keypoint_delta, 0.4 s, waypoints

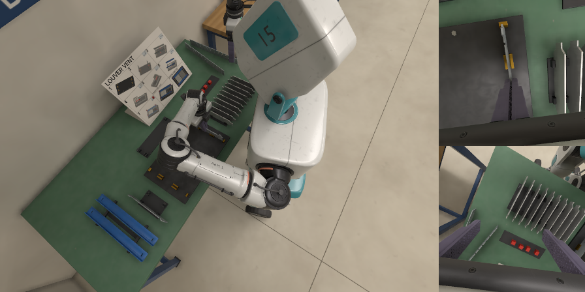R 24 687 785, 0 100 0, -25 0 -97, 128. L -140 887 471, 0 100 0, 54 0 84, 2. Base. Camera 929, -7 92 38, 100 7 0

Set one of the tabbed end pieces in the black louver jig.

R500500500 L500503500507501510494501490 B500500500
